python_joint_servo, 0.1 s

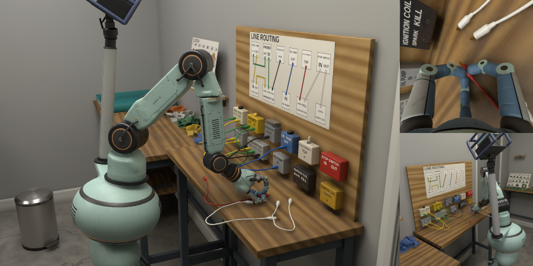R joints 37 33 136 142 48 9, 430 -221 11, 76 -6 -64, -64 5 -77, 7, tips 0 -9 129, 13 4 132, -12 3 132. Torso joints 280. Base. Camera -290 -1508 714, 33 90 -29, 94 -35 -2
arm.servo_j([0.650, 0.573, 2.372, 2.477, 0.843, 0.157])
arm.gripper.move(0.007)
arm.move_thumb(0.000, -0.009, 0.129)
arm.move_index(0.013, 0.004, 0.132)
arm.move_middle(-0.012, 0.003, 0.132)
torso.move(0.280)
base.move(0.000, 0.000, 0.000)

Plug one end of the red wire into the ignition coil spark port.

arm.servo_j([0.668, 0.607, 2.394, 2.497, 0.969, 0.108])
arm.gripper.move(0.000)
arm.move_thumb(0.000, -0.008, 0.129)
arm.move_index(0.000, 0.001, 0.123)
arm.move_middle(0.002, 0.001, 0.122)
